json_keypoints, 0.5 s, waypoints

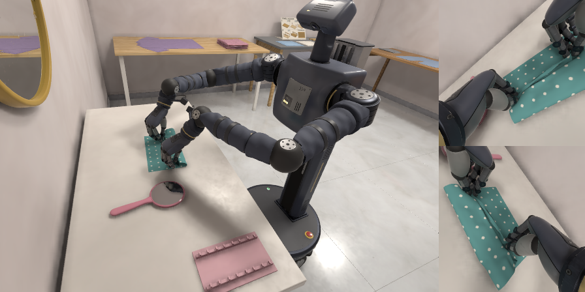R 620 -216 820, -10 1 -99, 91 41 -9, 0, tips 15 40 125, 22 52 126, 4 49 126, -13 47 121, -28 49 110. L 618 -48 819, -1 -5 -100, -99 13 0, 0, tips 15 -40 125, 21 -53 126, 4 -50 124, -12 -47 122, -27 -49 110. Base. Camera 799 629 1382, -40 -72 -57, -89 44 8
{"right": {"points": [631.7, -217.0, 939.6, 610.6, -219.9, 821.1, 628.8, -211.7, 819.3], "thumb": [15.3, 39.5, 125.4], "index": [22.1, 52.0, 126.1], "middle": [4.0, 49.1, 125.5], "ring": [-12.9, 46.8, 121.4], "little": [-28.0, 48.8, 109.5]}, "left": {"points": [618.7, -42.0, 938.9, 608.0, -46.4, 819.0, 627.8, -49.1, 819.1], "thumb": [15.1, -40.0, 124.9], "index": [21.2, -52.6, 126.3], "middle": [3.9, -49.6, 124.5], "ring": [-12.3, -47.4, 121.9], "little": [-27.3, -49.0, 109.5]}, "base": [0.0, 0.0, 0.000]}

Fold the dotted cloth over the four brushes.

{"right": {"points": [631.5, -217.2, 939.7, 603.1, -223.3, 821.9, 635.5, -208.6, 818.7], "thumb": [15.2, 32.7, 124.1], "index": [20.7, 62.3, 125.1], "middle": [3.9, 61.1, 125.2], "ring": [-12.9, 61.2, 121.8], "little": [-27.8, 63.2, 108.9]}, "left": {"points": [618.4, -42.1, 938.8, 600.4, -45.6, 818.9, 634.9, -50.3, 818.9], "thumb": [14.9, -32.5, 124.2], "index": [21.1, -61.4, 125.9], "middle": [3.9, -61.1, 125.5], "ring": [-12.3, -62.0, 121.2], "little": [-27.3, -62.5, 109.5]}, "base": [0.1, 0.0, 0.000]}
